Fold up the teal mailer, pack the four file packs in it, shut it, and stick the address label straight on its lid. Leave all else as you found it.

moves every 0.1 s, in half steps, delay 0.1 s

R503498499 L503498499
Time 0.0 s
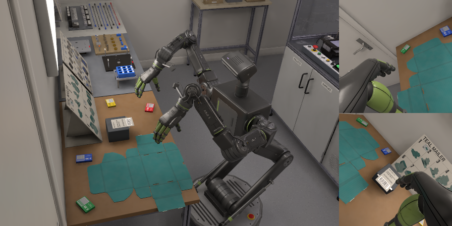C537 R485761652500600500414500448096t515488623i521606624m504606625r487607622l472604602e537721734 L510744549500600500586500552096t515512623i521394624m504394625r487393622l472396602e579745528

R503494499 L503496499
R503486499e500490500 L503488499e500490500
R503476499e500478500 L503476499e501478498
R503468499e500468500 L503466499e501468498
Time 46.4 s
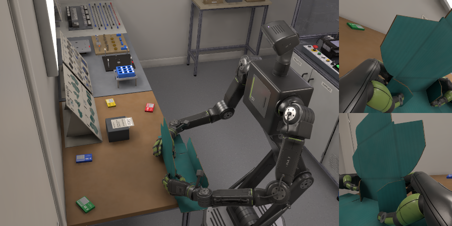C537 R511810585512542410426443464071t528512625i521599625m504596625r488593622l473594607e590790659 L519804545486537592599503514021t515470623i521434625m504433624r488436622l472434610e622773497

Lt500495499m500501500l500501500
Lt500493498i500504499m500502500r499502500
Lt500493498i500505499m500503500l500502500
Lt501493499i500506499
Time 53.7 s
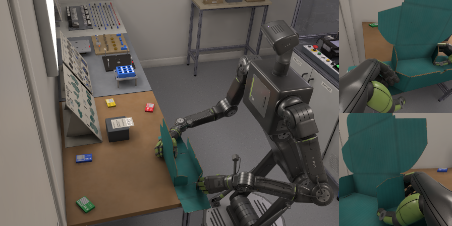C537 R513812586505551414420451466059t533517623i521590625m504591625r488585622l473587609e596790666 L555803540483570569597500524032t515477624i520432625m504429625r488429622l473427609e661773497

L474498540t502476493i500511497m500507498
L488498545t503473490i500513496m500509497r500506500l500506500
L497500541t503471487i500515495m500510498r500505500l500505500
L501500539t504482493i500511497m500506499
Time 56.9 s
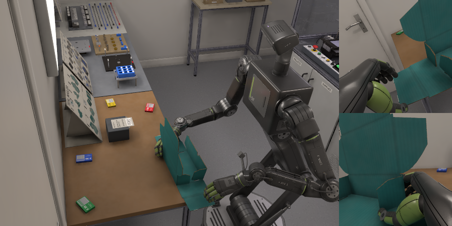C537 R513812587505551414420451466058t531518623i521590625m504591625r488585622l473587609e595790666 L563800516469594512591525533062t515491624i521415626m504415625r488414622l473412609e674772503

L499500483465488499500i500496500m500496500l500496499
L501500484467490500500l500497499
L501500491480494501500l500499500
L499500494493498500500t500501500
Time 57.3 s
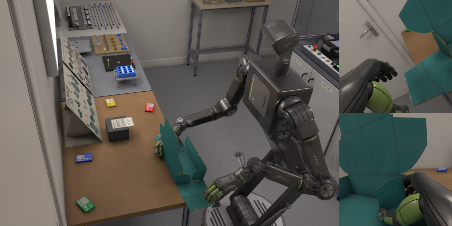C537 R513812587505551414420451466058t531518623i521590625m504591625r488585622l473587609e595790666 L563799512469594489588533533069t515495624i521411626m504411625r488411622l473408608e673777510

hold
L498500499
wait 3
L499500497
hold
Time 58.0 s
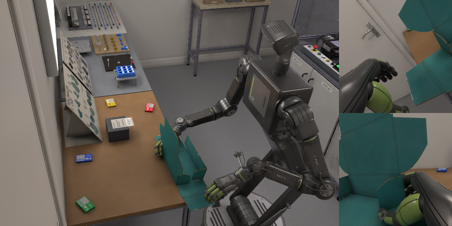C537 R513812587505551414420451466058t531518623i521590625m504591625r488585622l473587609e595790666 L563799512469595489588533533070t515496624i521411626m504411625r488411622l473409609e673777510

hold
hold
Le500492486
Le496474455
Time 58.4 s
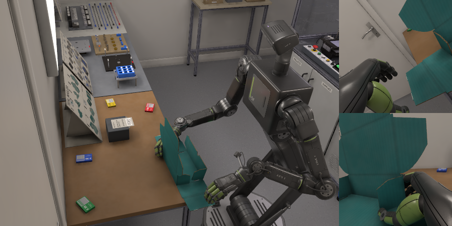C537 R513812587505551414420451466058t531518623i521590625m504591625r488585622l473587609e595790666 L564800512469595489589533533070t515496624i521411626m504411625r488411622l473409609e673776508

L498500499e490460434
Ll500499500e485452428
Le480450432
Le478450438
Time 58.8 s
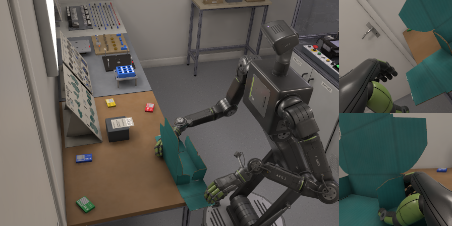C537 R513812587505551414420451466058t531518623i521590625m504591625r488585622l473587609e595790666 L564800512469595489588533533070t515496624i521411626m504411625r488411622l473409609e670766494

Le473450442
Le472450448
Le470452454
Le476464468
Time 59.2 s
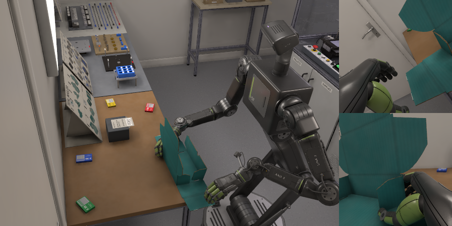C537 R513812587505551414420451466058t531518623i521590625m504591625r488585622l473587609e595790666 L564800512469594489588533533070t515496624i521411626m504411625r488411622l473409609e664756482

hold
hold
L506512509494496513500t500503500i500497500m500497500r500497500l499497499
L514524516489492528500t500505500i500494500m500495500r500494500l499495498
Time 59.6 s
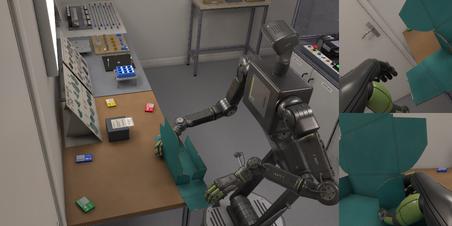C537 R512812587505551414420451466058t532518623i521590625m504591625r488585622l473587609e596790666 L564801512466593487587537534071t515496624i521411626m504410625r488410622l473409609e664756483

L518526516487492532500i500495500
L516524515486492533500t500505500i500496500m500495500r500495500l500496498e546542558
L509526513486494533500
L502528508486496533500t500503500i500497500m500497500r500497500l499496498
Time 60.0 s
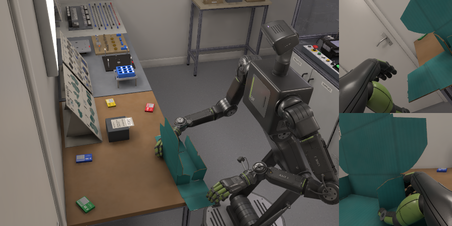C537 R513812587505551414420451466057t531518623i521590625m504591625r488585622l473587609e595790666 L566806515445580475572561533083t515502624i521405626m504404625r488404622l473406607e674765495

L487528501485496531500
L473524497487498527500r500499500
L457514489491502518500l499496498
L448500485
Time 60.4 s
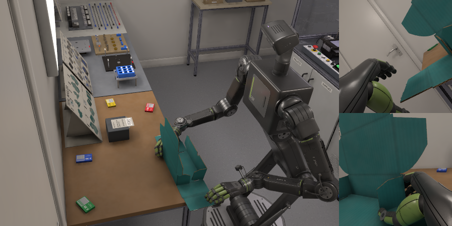C537 R513812587505551414420451466057t531518623i521590625m504591625r488585622l473587609e595790666 L561810514431564468558576527086t515504624i521402626m504403625r488402622l473406607e673773504

L459466493499500502500
L480434506501500503500
L489422514499498502500t501499500e495496490
L488426518
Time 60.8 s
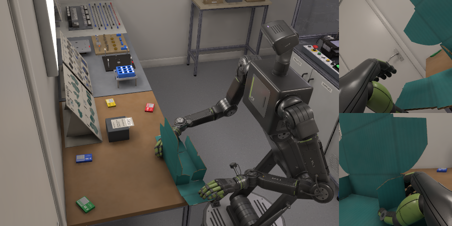C537 R513812587505551414420451466057t531518623i521590625m504591625r488585622l473587609e596790666 L555798515430563467557577527088t513505624i521402626m504403625r488402622l473406607e670774502

L485430526500496500500t502498501
L486432533501492503500t502497501
L483438544499492502500
L480444554500492500500
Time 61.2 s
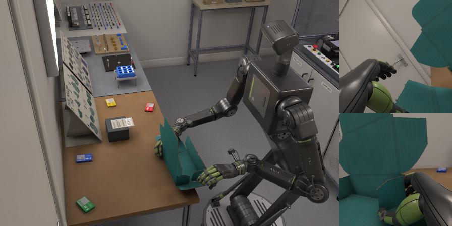C537 R513812587505551414419451467057t531518623i521590625m504591625r488585622l473587609e596790666 L552784522431563463555578529088t515505624i521402626m504403625r488402622l473406607e665779508

L474458562500492500500t501496501e444548564
L469478566500492500500e443544570
L480518554e470528557
L493556536500496500500t503498500e501512536
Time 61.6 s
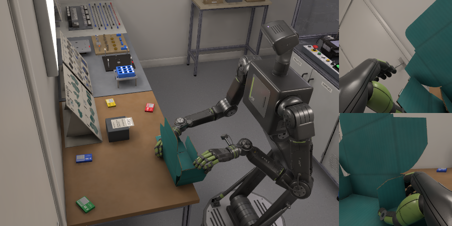C537 R513812587505551414419451467057t532518623i521590625m504591625r488585622l473587609e596790666 L548779536433563460554578532085t514502625i521402626m504403625r488402622l473406607e655788522

L512568522499490502500e517506532
L525558516501488503500t501501500e521504530
L526536515502502501500t500502500i500501500
L521516516504520498500t500500499i500501500r500505500l499500500
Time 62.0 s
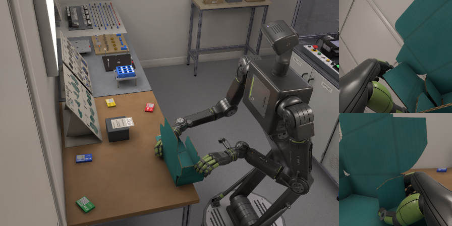C537 R513812587505551414419451466057t532518623i521590625m504591625r488585622l473587609e596790666 L552790540434561457551579534087t515502625i521397624m504403625r488402622l473406607e660789526

L521512516506530494500t500494500i500508502m500502500
L524510515508534495500t501487501i500513503m500503500
L524506515507534497500t501482501i500514503m501506500r500503500
L518504516507532497500t500506500i501501500m500499500r500497500l500495498
